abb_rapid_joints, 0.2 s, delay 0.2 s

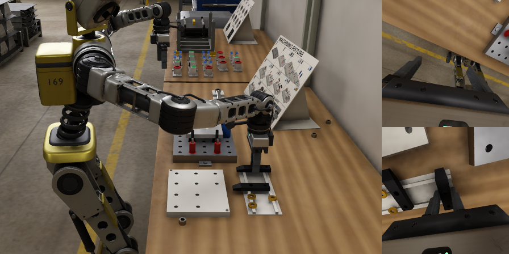R joints 78 51 -84 79 83 -85 -141, 509 -325 25, 0 0 -100, 19 98 0, 26. L joints 89 80 -70 126 102 -106 48, 322 321 182, 0 0 -100, 0 -100 0, 110. Torso joints 428. Base. Camera 58 -1453 690, 20 89 -41, 98 -21 2
T_ROB_R: MoveAbsJ [78.0,51.3,-84.5,79.3,83.4,-85.0,-141.2], vmax, fine, tool0;
T_ROB_R: g_MoveTo 25.8;
T_ROB_L: MoveAbsJ [89.4,79.8,-70.0,125.7,101.6,-105.8,47.6], vmax, fine, tool0;
T_ROB_L: g_MoveTo 110.0;
Set_torso [428.4];
Set_base [0.0,0.0,0.0];

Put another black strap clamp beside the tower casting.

T_ROB_R: MoveAbsJ [83.2,52.2,-81.5,82.4,85.6,-92.8,-135.0], vmax, fine, tool0;
T_ROB_R: g_MoveTo 0.4;
T_ROB_L: MoveAbsJ [89.4,79.8,-70.0,125.7,101.5,-105.8,47.5], vmax, fine, tool0;
Set_base [0.1,0.0,0.0];
